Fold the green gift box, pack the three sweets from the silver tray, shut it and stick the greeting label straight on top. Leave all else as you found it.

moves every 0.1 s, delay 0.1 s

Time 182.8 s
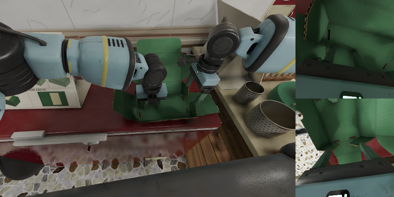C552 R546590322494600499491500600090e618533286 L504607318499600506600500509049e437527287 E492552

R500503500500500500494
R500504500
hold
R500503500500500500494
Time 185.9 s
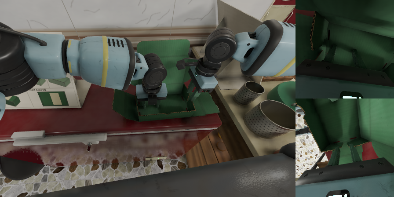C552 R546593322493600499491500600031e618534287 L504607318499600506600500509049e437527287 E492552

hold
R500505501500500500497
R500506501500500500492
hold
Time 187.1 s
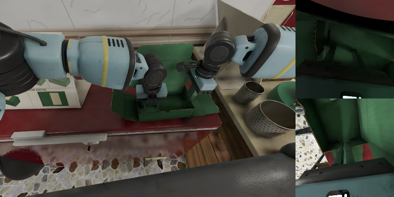C552 R546595322493600500491499600009e618535286 L504607318499600506600500509049e437527287 E492552

R500507500
hold
hold
R500501501500500500500
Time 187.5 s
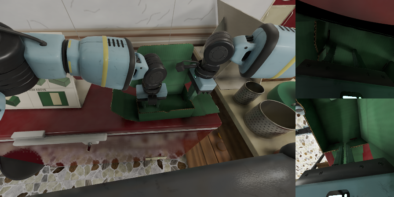C552 R546595322494600500491500600008e618535287 L504607318499600506600500509049e437527287 E492552

hold
hold
hold
R500501501
hold
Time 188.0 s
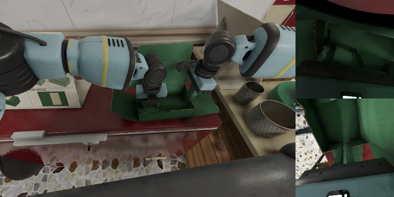C552 R546595322494600500491500600010e618535287 L504607318499600506600500509049e437527287 E492552

hold
R500501501
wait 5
R500504501500500500504 L499499500500500499492
R501507500 L499491500501500499473
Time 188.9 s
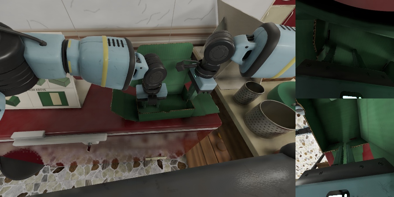C552 R546595322493600500491500600010e618535287 L504607318499600506600500509049e436527287 E492552

R501509500 L498479500502500498500
R501508500 L496470500503500497479
L491465501505500494500e476477492
L486464503508500492491
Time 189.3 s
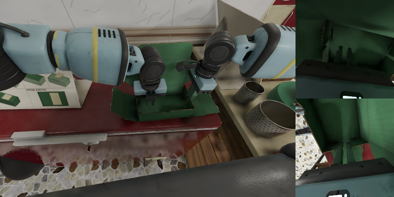C552 R546595322493600500491499600012e618535287 L502597317503599510599496509010e430520285 E492552

L481465504510501490500
L478469506510501489500
L474476510510500489500
L471484513509500489500e454499480
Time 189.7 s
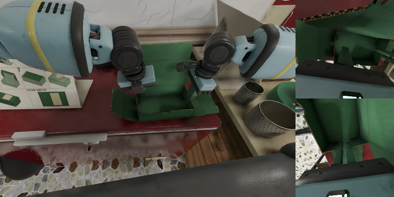C552 R546595322493600500491499600012e618536287 L494583319519595525598479506000e410514278 E492552

L471488514509501489500
L475490513508501490500
L484493513504500494500
L492498513
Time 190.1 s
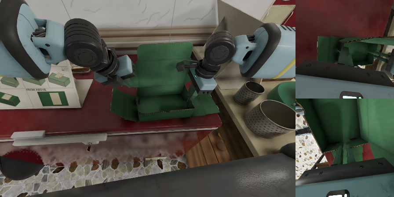C552 R546595322493600500491499600012e618535286 L482577324533587536593464502000e396516271 E492552

L497500512
L498501512
L498502511
L498502509
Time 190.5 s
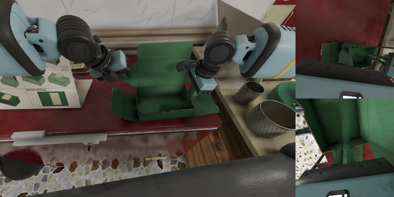C552 R546595322493600500491499600012e618535287 L480577329533587536593464502000e396518271 E492552

L499501508
L499500506
hold
L500500502
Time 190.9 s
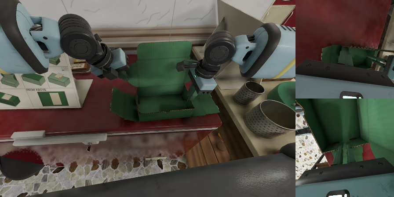C552 R546595322493600500491499600012e618535287 L479577332533587536593464502000e396519272 E492552

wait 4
L500501502
hold
L501501502
hold
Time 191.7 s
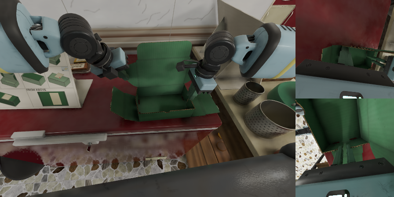C552 R546595322493600500491499600012e618535287 L479577332533587536593464502000e397519272 E492552

hold
hold
L500501502501500500500
hold
L496500497e496495496
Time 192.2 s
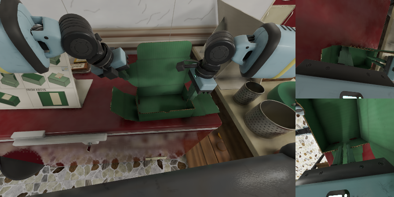C552 R546595322493600500491499600012e618535287 L480577332533587537593464502000e397519272 E492552

L492499489
L488499482500500499500
L486501479498501497514
L484501482495502493509
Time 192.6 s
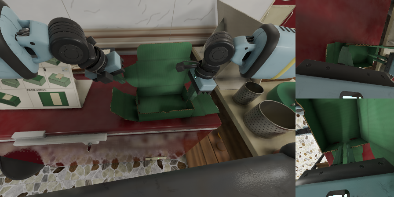C552 R546595322493600500491499600012e618536287 L475577325535586536592462502000e390518267 E492552

L483502485492504490514
L482502486491504488500
L481502486491504488508
L481502485491504488500
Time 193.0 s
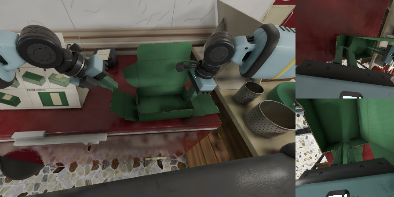C552 R546595322493600500491499600012e618536287 L467578319551583523585447502020e378527259 E492552

L482504486491504489513
L484513490
L487522495498501498511e492511491
L490526497e494509493
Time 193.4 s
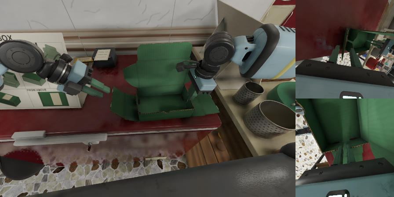C552 R546595322493600500491499600012e618536287 L460583314560579515579439504044e372534252 E492552

L491524498499500500504e495510494
L493519499500500500500e497508497
L495513501
L498507500
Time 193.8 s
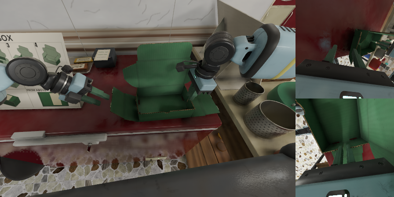C552 R546594322493600500491499600011e618535286 L456590312560579514579439504048e370536250 E492552

hold
hold
hold
L503502500499500500504
L506504500499500500509
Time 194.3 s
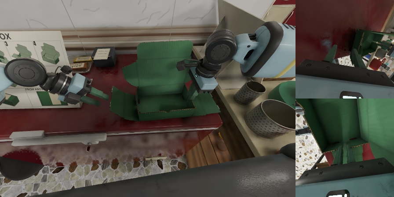C552 R546594322493600500491499600012e618535286 L457590312560579514579439504048e371536250 E492552

L510506500498501500500
L512505500
L512499501
L512493502
